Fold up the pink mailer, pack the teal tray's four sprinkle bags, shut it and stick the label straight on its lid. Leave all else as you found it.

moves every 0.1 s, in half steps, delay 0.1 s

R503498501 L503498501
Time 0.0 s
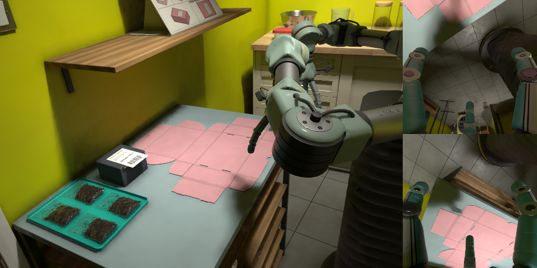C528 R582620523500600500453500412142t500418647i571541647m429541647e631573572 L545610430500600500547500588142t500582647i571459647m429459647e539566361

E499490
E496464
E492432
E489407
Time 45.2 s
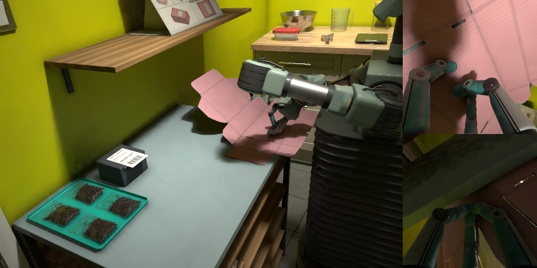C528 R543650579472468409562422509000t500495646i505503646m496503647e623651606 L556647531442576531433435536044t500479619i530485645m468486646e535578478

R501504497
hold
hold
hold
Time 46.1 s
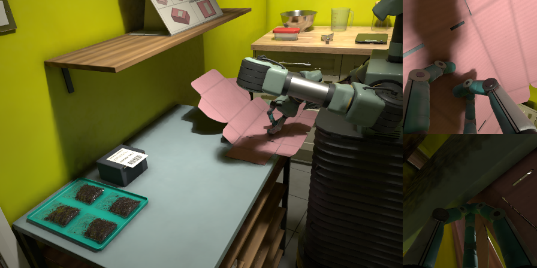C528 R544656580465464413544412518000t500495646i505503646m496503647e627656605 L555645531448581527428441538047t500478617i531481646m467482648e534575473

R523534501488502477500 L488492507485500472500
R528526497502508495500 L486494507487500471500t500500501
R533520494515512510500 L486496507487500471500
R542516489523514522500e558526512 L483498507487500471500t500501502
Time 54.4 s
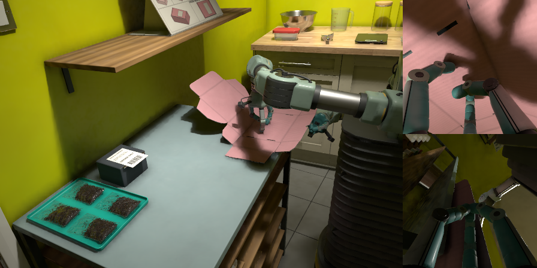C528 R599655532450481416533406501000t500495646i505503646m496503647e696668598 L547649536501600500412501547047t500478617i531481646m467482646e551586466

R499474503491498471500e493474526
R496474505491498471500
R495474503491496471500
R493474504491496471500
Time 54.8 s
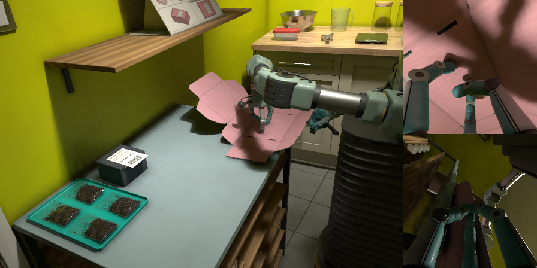C528 R599650532448485416513401509000t500495646i505503646m496503647e696662604 L547649536501600500412501547046t500479619i531481645m467483646e551586466

R492474502494496472500 Lt500499498
R492476502494496472500
R490476503493496470500
R488476504493498470500
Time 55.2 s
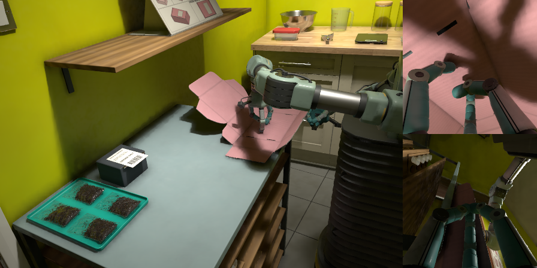C528 R598647533447489416497401514000t500495646i505503646m496503647e695658608 L547649536501600500412501547047t500478618i531481645m467483646e551586466

R488478507493498470500
R486478507494498472500
R486480507494498472500
R483480507494498472500
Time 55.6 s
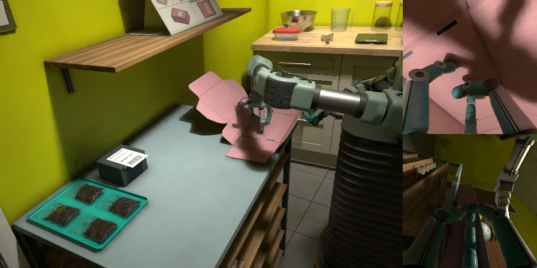C528 R596644534446494416479404520000t500495646i505503646m496503647e692651613 L546649536501600500412501547046t500478617i530482645m467484646e551586466

R483480507495498469500 Lt500501502
R481484508500498466500
R480488509504498464500
R481490510507500462500 Lm499495502
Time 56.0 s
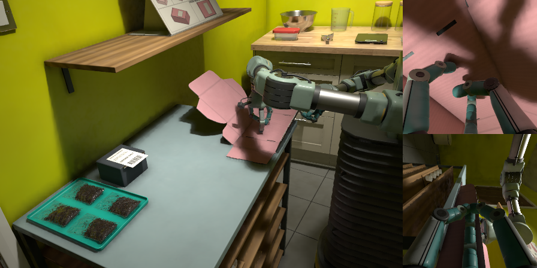C528 R594641536446502416460412524000t500495646i505503646m496503647e688642618 L546650536501600501412500547045t500479619i530482645m467486646e551586466

R480492509507502462500 Lm499494502
R478494509509504461500 Lt500500499
R478496509508504464500
R478500509510504468500
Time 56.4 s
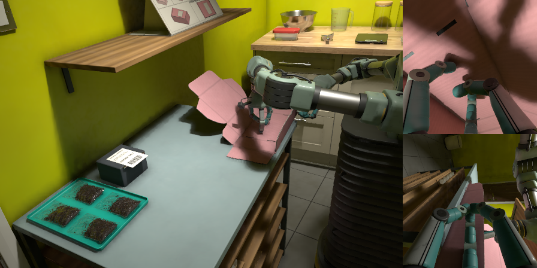C528 R591640537447517417440423522000t500495646i505503646m496503647e682628623 L546650536500600501412500547045t500479619i530482645m467486646e551586466

R478504509510504472500
R480506509511504474500
R481506508509504475500e461436503
R480506509509504475500
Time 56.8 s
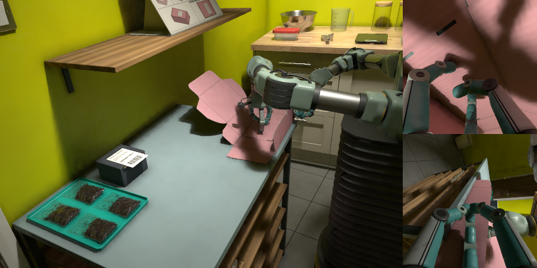C528 R588641539449531420428433520000t500495646i505503646m496503647e676616626 L546650536500600501411500547045t500479618i530482645m467486646e551586466

R480506509508504477500e463438499
R485504506
R490502503503500492500
R496502502501500497500
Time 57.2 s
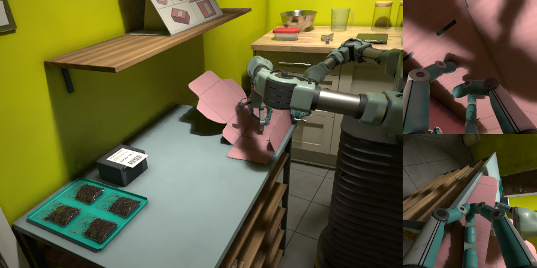C528 R585642540452540422421441519000t500495646i505503646m496503647e670605626 L546650536500600501411500547045t500479618i530482645m467486646e551586466

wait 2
L503514494
R496500500 L502518495
R488494499504498500500
R480490501507498501500e474476493 Lt500500501
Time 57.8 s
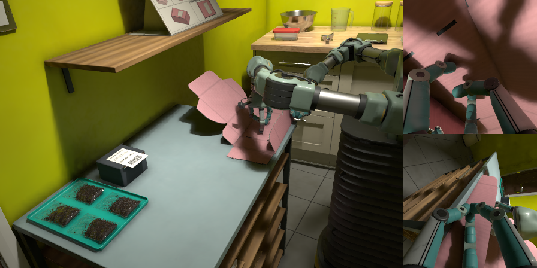C528 R585642540452540422421442519000t500495646i505503646m496503647e669604626 L546650536500600501411500547045t500479619i530482645m467486646e551586466

R475494504510496502500 Lt500499498
R475506509510496502500
R478514509512496501500e477488494 Le500508504
R479516511513496502500
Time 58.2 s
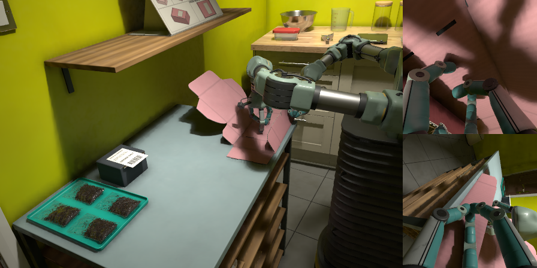C528 R582642541453543423421441515000t500495646i505503646m496503647e666600625 L546650536501600501411500547045t500478617i530482645m467486646e551586466

R481516510513496502500e478484493
R484516508510496502500
R488512507
hold
